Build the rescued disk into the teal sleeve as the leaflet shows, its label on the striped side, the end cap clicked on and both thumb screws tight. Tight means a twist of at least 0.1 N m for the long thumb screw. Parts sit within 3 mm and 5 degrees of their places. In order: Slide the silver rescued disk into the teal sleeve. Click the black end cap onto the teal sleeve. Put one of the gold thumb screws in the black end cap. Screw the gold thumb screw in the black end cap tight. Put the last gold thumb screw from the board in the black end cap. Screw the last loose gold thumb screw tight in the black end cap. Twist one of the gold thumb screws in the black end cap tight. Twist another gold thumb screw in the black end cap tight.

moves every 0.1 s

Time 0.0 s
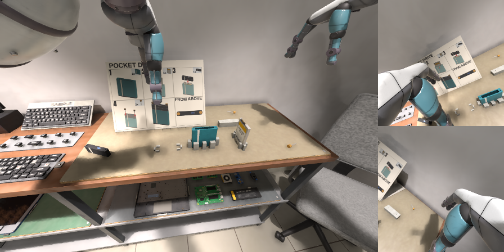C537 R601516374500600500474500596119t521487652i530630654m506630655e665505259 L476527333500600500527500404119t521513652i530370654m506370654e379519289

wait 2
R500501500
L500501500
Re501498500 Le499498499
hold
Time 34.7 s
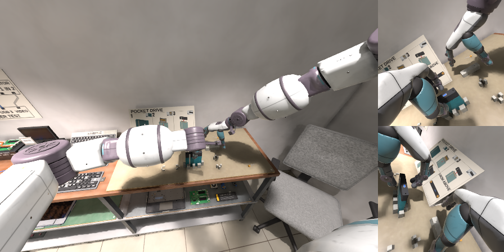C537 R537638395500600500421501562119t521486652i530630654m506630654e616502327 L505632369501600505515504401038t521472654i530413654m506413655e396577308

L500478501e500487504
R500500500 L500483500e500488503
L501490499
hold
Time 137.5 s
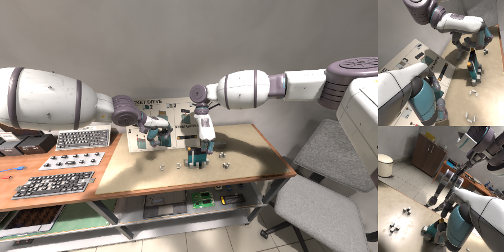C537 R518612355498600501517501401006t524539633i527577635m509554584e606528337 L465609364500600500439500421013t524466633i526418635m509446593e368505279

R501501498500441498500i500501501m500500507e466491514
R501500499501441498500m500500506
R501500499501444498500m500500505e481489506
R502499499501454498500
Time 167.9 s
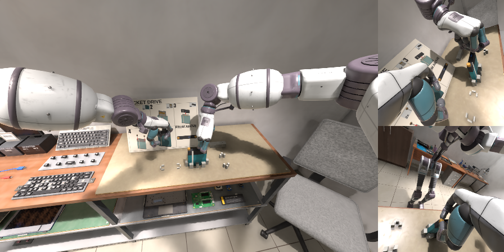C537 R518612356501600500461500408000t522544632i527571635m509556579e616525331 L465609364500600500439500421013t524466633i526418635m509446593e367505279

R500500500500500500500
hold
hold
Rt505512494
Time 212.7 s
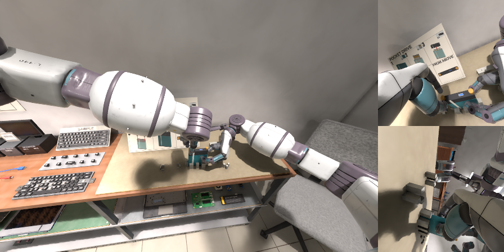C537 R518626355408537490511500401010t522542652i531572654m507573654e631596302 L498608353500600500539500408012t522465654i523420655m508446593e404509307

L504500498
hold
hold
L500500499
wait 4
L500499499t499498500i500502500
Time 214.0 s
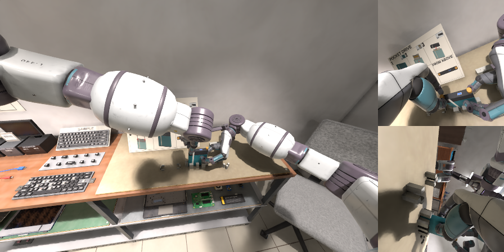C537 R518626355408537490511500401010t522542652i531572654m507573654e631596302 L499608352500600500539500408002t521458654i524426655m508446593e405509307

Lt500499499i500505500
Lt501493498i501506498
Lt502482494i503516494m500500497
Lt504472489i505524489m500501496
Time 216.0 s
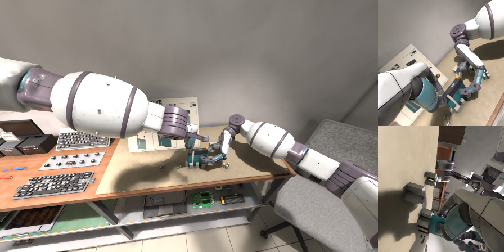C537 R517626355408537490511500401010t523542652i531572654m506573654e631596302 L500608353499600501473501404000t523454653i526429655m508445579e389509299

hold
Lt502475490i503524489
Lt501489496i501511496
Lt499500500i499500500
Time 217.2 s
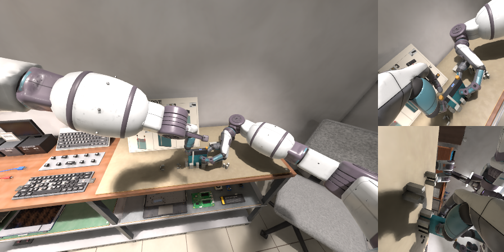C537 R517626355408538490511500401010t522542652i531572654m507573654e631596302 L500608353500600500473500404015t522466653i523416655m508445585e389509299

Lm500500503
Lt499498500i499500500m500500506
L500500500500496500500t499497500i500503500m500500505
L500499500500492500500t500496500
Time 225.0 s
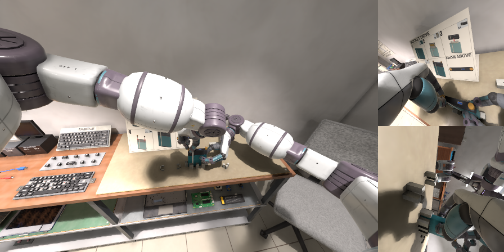C537 R517627355408537490511500401010t523542652i531572654m507573654e631597303 L498609353500600499574499432000t521455653i524428655m509446588e415513312

L500499500500525500500m500500496
L499500499500536500500m500500496
L499500500500542499500
L500500500500544499500i505526489m500500496
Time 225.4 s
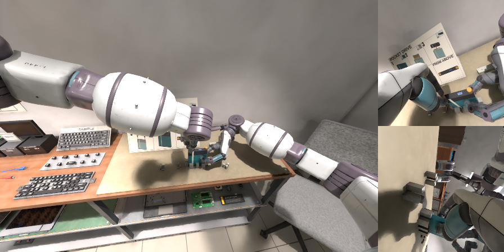C537 R517627356408538490511500401010t523542653i531572654m507572654e631597303 L498609354499600499532499405000t525454653i524428655m509446584e405511308

L500500501500544499500e458499479
L500499500500540498500t498476490m500500497
L500500500500534498500m500499498e468501482
L499499501501521498500
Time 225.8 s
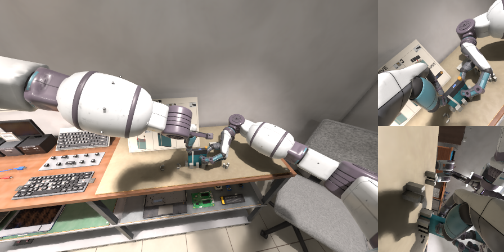C537 R517626355408537490511500401010t523542653i531572654m506572654e631596303 L499608353499600500481499402000t524453653i525430654m509445580e391509300

Lt498477491m500498498
R502501499 L499499501500502499500
hold
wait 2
L500500500500500500500
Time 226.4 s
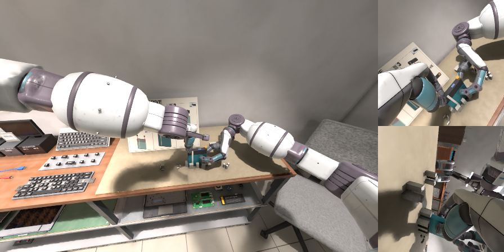C537 R517626355408538490511500401010t523542653i531572654m506572654e631596303 L499608353500600500477500403000t523453653i525430654m509444578e389509299

hold
hold
hold
Rt503531488i498480492m500489495 L500500500
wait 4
Lt500488496i502512496
Lt501500500i500501500
Lt500501500i500499500
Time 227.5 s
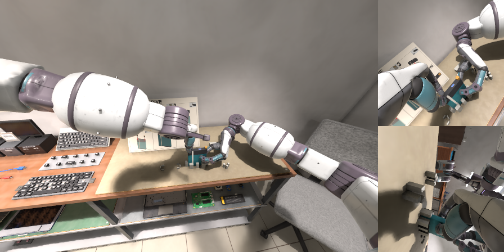C537 R517626355408538490511500401010t522541653i529571654m506572654e631596303 L499608353499600500477500403000t523454653i525429655m509444578e389509299

hold
Lt500500499i500499500
Lt500501500i500499500
Lt500505500i499495500m500500501
Lt499510500i498489499m500501506
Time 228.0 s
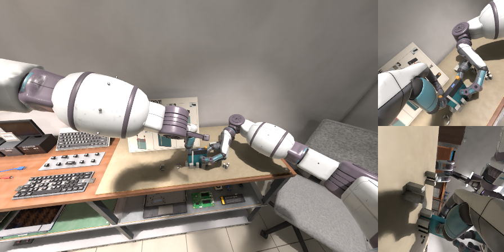C537 R517626355408538490511500401010t522542653i529571654m506572654e631596302 L499608353500600500477500403004t523458653i525425655m509444579e389509299

Lt499512500i498488500
Lt499507500i499494500m500501509
Lm500499505
Lm500499504
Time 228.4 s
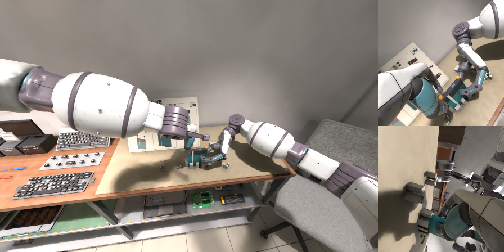C537 R517626355408538490511500401010t522542653i529571654m506572654e631596302 L499608353500600500477500403016t522467653i523416654m509445588e389509299

L500499500500497500500t500497500i500501500m500501505
L499499500500492500500i500503500
L498499500500483500500
L499500500500474500500i500501500
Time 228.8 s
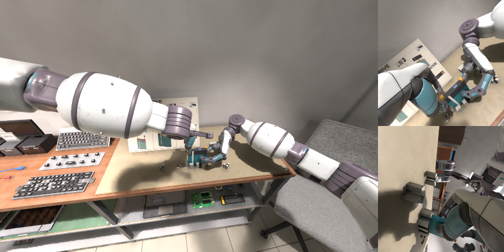C537 R517626355408538490511500401010t522542653i529571654m506572654e631596302 L498608353500600500493500400012t522464653i523419654m509446593e391510300

L500500500500467500500t500491498i501508498m500500498e529499516
Rt503531487i499481493 L501500500500464500500t499499500i500501500m500499500
L501499500500462501500t500495499i501506499m500500499
L501500499500462501500t499504501i499496501m500500501
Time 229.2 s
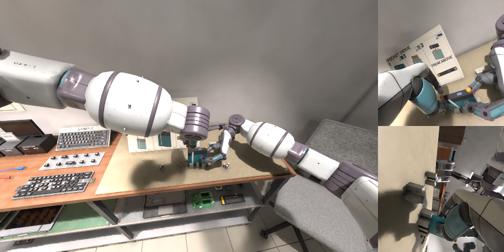C537 R517626355408538490511500401010t521542653i528571654m506572654e631596302 L498608353501600500542499409005t522460652i524424654m509446592e402511306

L500500499500461502500t500499500i500501500
L501500498499461502500t499504501i499497501e537507516
L501500499499461501500t500502501
L501500499499462501500
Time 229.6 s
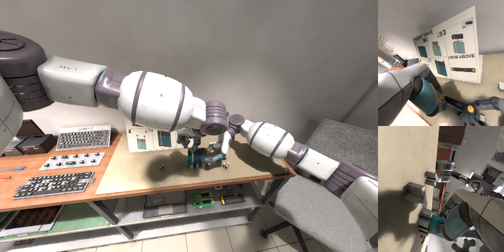C537 R517627355408538489511500401010t521542653i528571654m506572654e631596303 L498608353502600500583499444010t521463653i523421655m509446593e414514313

L501501499499463501500e530510511
L501500499500464502500e532493507
L501500499500469502500
L501498500500477501500e518491502
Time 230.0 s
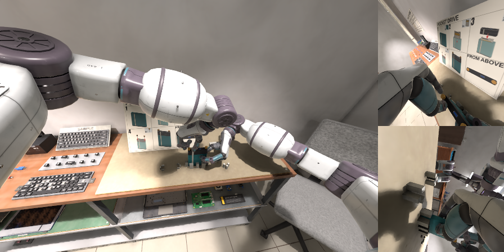C537 R517626355408538490511500401010t522542653i528571655m506572654e631596302 L498608353501600501598500483010t520464653i523421655m509446593e425514315

L500501500499486500500e512493501
hold
Lt503500500
Lt504500500
hold
Lt505499499
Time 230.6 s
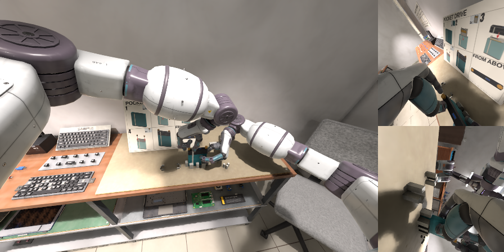C537 R517626355408538490511500401010t522541653i528571654m506572654e631596302 L498608352500600500600500495011t519465653i523421655m509446593e428513316

hold
Lt504498500
L500499501500504500500
L500499501500510500500
L500500501501519500500t504498500
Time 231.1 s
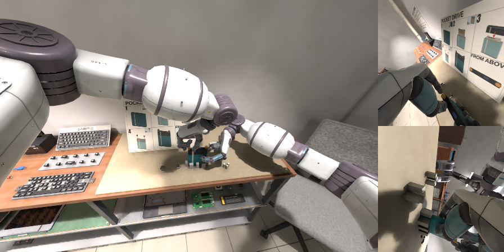C537 R517626355408538490511500401010t522541653i528571654m506571654e631596302 L498608353500600499599500488011t520464653i523421655m509446593e428512315

L499500501501526500500t504498500
L499500500500531500500
L499500500500533500500t502498500
L499500500500533499500
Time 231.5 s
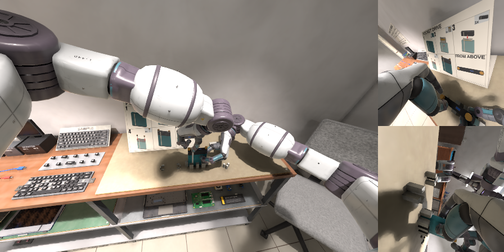C537 R517626355408538490511500401010t521541653i528571654m506572654e631596302 L498608353500600499589500455009t523463653i523421655m509446593e422508313

Rt502532487i501482492 L499499500501530499500t498500500e479488490
L500499499501523499500t498501500
L501499499500516499500t498501500
L500501499500508499500
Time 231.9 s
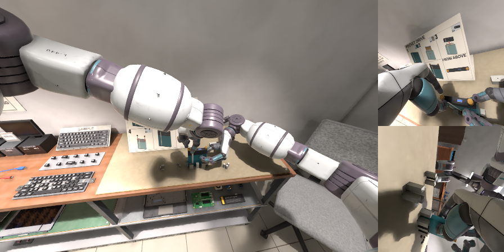C537 R517627355408538490511500401010t521541653i529571654m506572654e631596303 L498608353500600500565500424009t522463653i523421655m509446593e415505310

hold
hold
L501500500500500500500
hold
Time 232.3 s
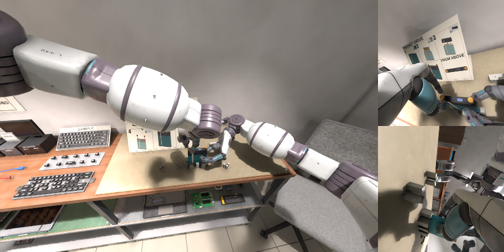C537 R517627355408538490511500401010t521541653i529571654m506572654e631596302 L498608353500600500563500422009t522463653i523421655m509446593e414505310

hold
hold
L499500500500504500500
L499500500500508500500
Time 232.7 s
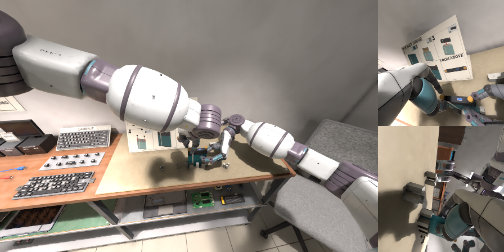C537 R517627355408538490511500401010t521541653i529571654m506572654e631596302 L498608353500600500560500420009t522463653i523421655m509446593e414505309

L498500500500510500500
L498500500500509500500t500498500i500501500
L499500500500506500500t500495500i501504500
hold
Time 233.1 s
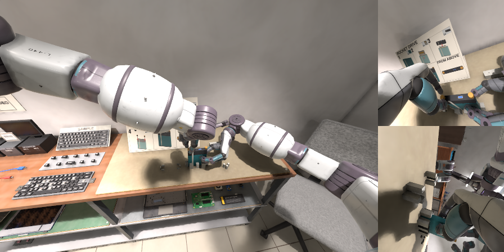C537 R517627355408538490511500401010t521541653i529571654m506572654e631596302 L498608353500600500551500414005t522460653i524423655m509446593e411504308

Lt500496500i501504500
Lt500496500i500504500
Lt499500500i500504500
Li500504500
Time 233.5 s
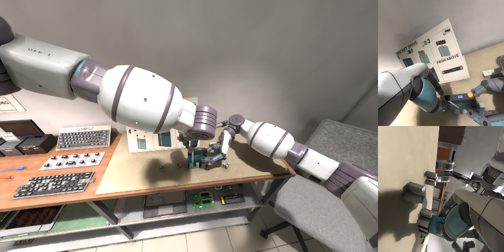C537 R517627355408538490511500401010t521542653i529571654m506572654e631596302 L498608353500600500551500414002t521458654i524427655m509446593e410504308

Lt501492498i501507498
Lt503476492i504520492m500500497
Lt504463484i506532484m500501496
L500500500500502500500t505461481i507535481m500500496
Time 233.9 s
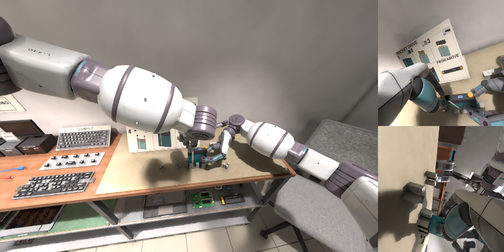C537 R517627355408538490511500401010t521541653i529571654m506572654e631596302 L498608353500600500551500414000t521455653i525429654m509446589e410504308

L500500500500513500500t505461481i506536481m500500496
L500500501500525500500t506462482m500500496
L499500500500535499500m500500496
L499500500500541499500m500500496e463498481
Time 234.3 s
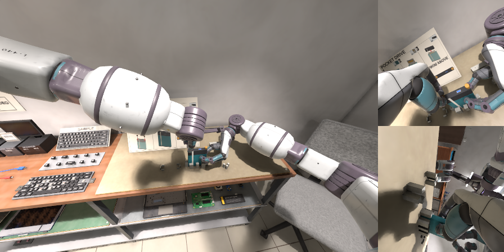C537 R517627355408538490511500401010t521541653i529571654m506572654e631596302 L498608354499600500518500402000t523455653i524429654m509446584e403504305

L499500500500540499500
L501500501500534499500t502462482m500500496
L501500500500521499500
L500500501500509499500
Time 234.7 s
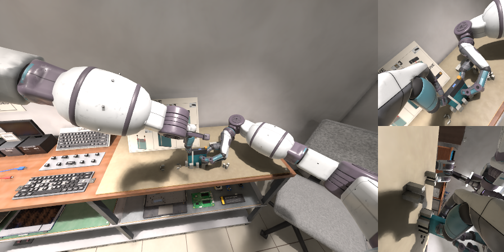C537 R517627355408538490511500401010t521541653i529571654m506572654e631596303 L498609354499600500479500402000t525454653i525430654m509446580e393503299

Lm500498498
hold
hold
L498500501t500481493i503517493m500501500
Lt501501500i500499500m500501501
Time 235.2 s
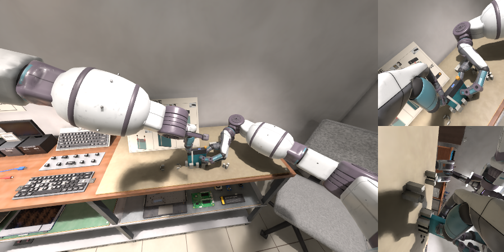C537 R517627355408537490511500401010t521541653i529571654m506572654e631596303 L498609354500600500478500402000t524453652i525431654m509444578e392504299

Rm501491496 Lt500502500i499498500
Li499498500
Lt500501500i500498500
Li500499500
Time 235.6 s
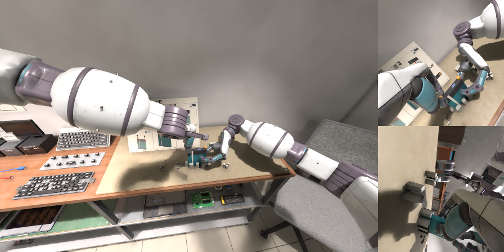C537 R517627355408537490511500401010t521541653i529571654m507572654e631596303 L498609354500600500478500403000t525457653i525428654m509445579e392504299

Lt499505500i499495500m500500501
Lt497510500i498490500m500501506
Lt496512500i498490501m500501505
Lt497507500i499494501m500500509
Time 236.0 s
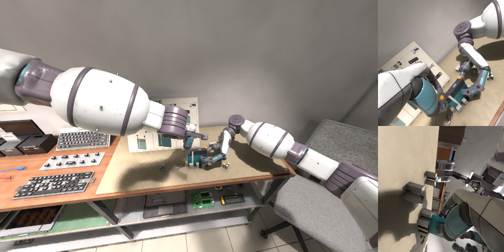C537 R517627355408537490511500401010t521542653i529571654m507572654e631596303 L498609354500600500478500402013t523466653i523419654m509446584e391504299

Lt499501500
Lm500500506
hold
Lm499500502
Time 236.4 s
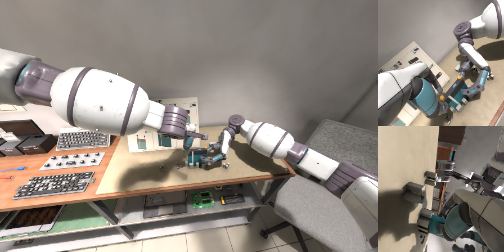C537 R517627355408537490511500401010t521542653i529571654m507572654e631596303 L498609354500600500478500402016t522468653i523417655m509446591e391504299

L500500500500497500500t499497500i500503500
L500500500500492500500t500497500i501505499
L500500499500483500500t500488498i502513497m500500498
L500500499500474500500t500499500i500501500m500500501e523499512
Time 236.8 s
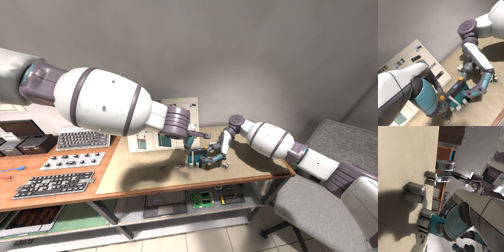C537 R517627355408538490511500401010t521542653i529571654m507572654e631596303 L498608354500600500489500401008t522463653i524423654m508446592e393504300

L501501499500467500500t500496499i500503499m501500500
L501501499500465501500t500504501i499495501m500500502
L501501499500469501500
L500500500500477501500
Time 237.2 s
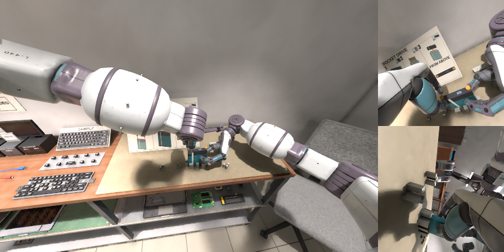C537 R517627355408537489511500401010t521542653i529571654m507572654e631596303 L498609354501600500533499406008t522463653i523422654m508446593e404505306

L500501500500485501500
hold
hold
hold
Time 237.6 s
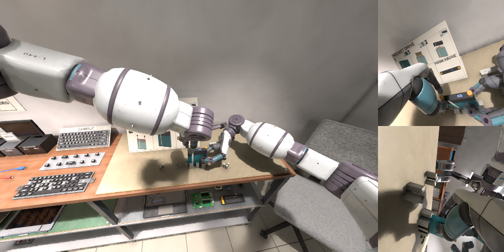C537 R517627355408537490511500401010t521542653i529571654m507572654e631596303 L498609354501600500546500411010t522464653i523421654m508446593e408506308

R501500500
R501501500
R501502500
hold
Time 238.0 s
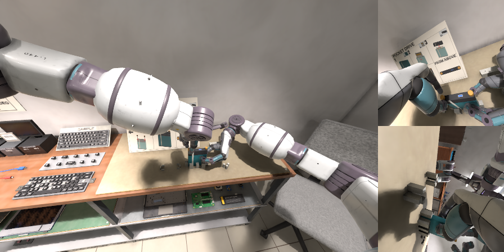C537 R517627355408537490511500401010t521542653i529571654m507572654e631596302 L498609354500600500545500411010t522464653i523421654m508446593e408506308

R500501500
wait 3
L501500499t500498500
Lt500495500i501503500
hold
Lt499496500i500503500
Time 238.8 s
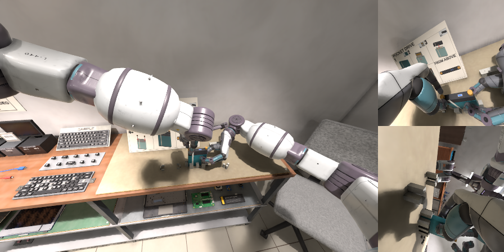C537 R517627355408537490511500401010t521542653i529571654m507572654e631597303 L498609353500600500545500411005t522460653i524423654m508446593e408506308

Lt500496500i500503500
Lt500496500i500503500
Lt500501500i500503500
Li500503501
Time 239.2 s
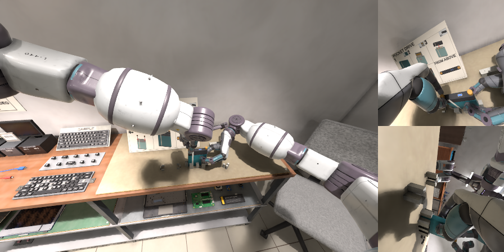C537 R517627355408537490511500401010t521542653i529571654m507572654e631597303 L498609353500600500545500411001t522457653i524426655m508446593e408506308

Lt500496499i500502500m500500499
Lt501491498i501505498m500500496
Lt501488497i501508496
Lm500500496
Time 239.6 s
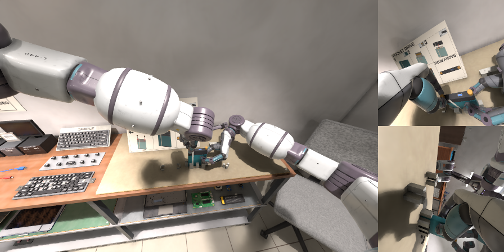C537 R517627355408537490511500401010t521542653i529571654m507572654e631597303 L498609353500600500545500411000t522456653i524427655m508446590e408506308

Lt501490497i502509497m500500496
Lm500500496
Lm500500496
Lm500500496
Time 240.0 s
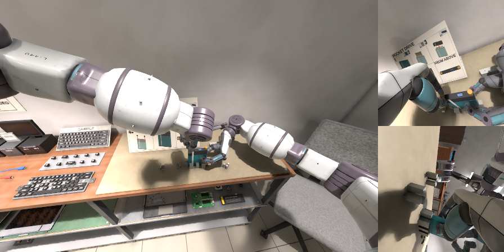C537 R517627355408537490511500401010t521542653i529571654m507572654e631597303 L498609353500600500545500411000t522455653i525427654m508446586e408506308

hold
Lm500500496
hold
hold
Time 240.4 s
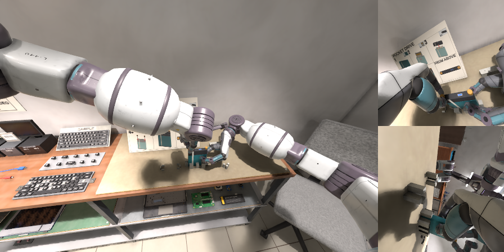C537 R517627355408537490511500401010t521542653i529571654m507572654e631597303 L498609353500600500545500411000t522455653i525427654m508445580e408506308

Lt502484495i502516495m500499499
L500499501500503500500t503476491i504523491e500495498
Rt504532487m499491496 L500499501500516500500i504523491
L499499501500532500500t503476491i503523490
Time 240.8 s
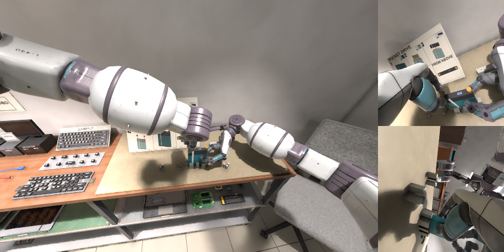C537 R517627355408537490511500401010t521542653i528571654m506572654e631596302 L498608353500600500533500405000t522455653i527428655m508445579e406504307

L498500500500545500500m500500499
L497500501500552499500e455499475
L498499501500551499500
L498499501500543498500
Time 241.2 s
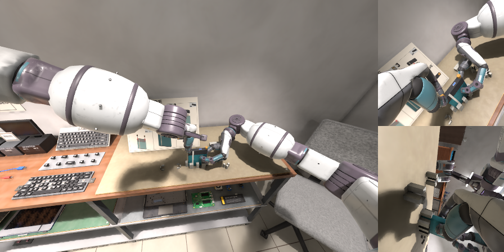C537 R518627355408537490511500401010t521541653i528571654m505572654e631596302 L498608354498600500473499404000t526455653i525428654m508445579e392503298

L499499501500527498500
Lt496476491
hold
hold
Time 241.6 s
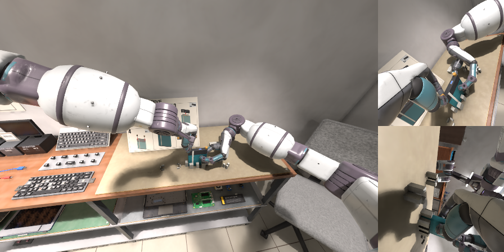C537 R517627355408537490511500401010t521542653i528571654m505572654e631596302 L498608354500600500452500412000t528454653i524428654m508445579e387502295

Lt497488496i502512496
Lt500501500i500501500
Li500499500
hold
Lt499500500
Lt500501500i500499500
Lt499505500i499496500m500500501
Lt496511500i499490500m500500502
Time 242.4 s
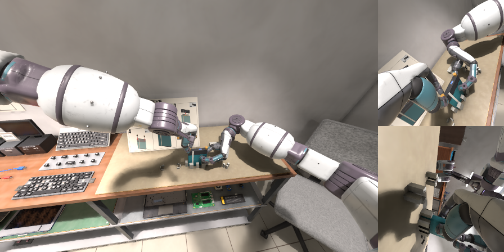C537 R518627355408537490511500401010t521542653i528571654m505572654e631596302 L498608354500600500452500412003t528458653i524424655m508445579e387502295

Lt495510500m500501509
Lt495506500i499496500m500501506
Lm500503506
Lm500502505
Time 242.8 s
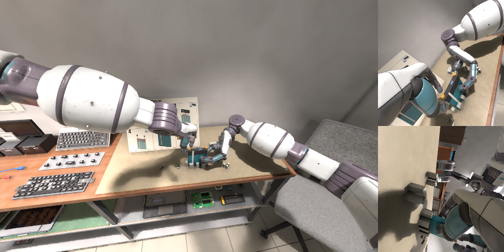C537 R518627355408537490511500401010t521542653i528571654m505572654e631596302 L498608354500600500452500412016t522467653i523416655m509447586e387502295

L500500500500497500500t499496500i500503500m500499507
L501500500500491500500t499497500i500501500
L502500499499480500500t500494499i501504499m500498501e510503508
L503501498499469500500t500498500i500502500m500499501
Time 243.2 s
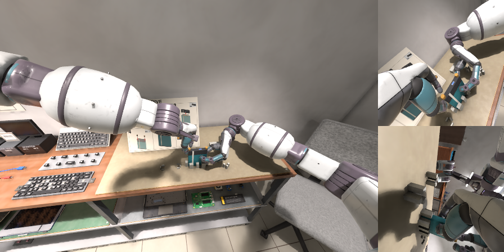C537 R518627355408537490511500401010t521542653i528571654m505572654e631596302 L498608354501600499464500407011t521464653i523419654m509446593e388504296

L503500498500461501500t500498500i500502500m499500500e528501518
L502501499500456501500t500495499i500505499m500500498
L501500500500455501500t500501500i500501500m500500501e544499522
L501500500500456501500m500500501
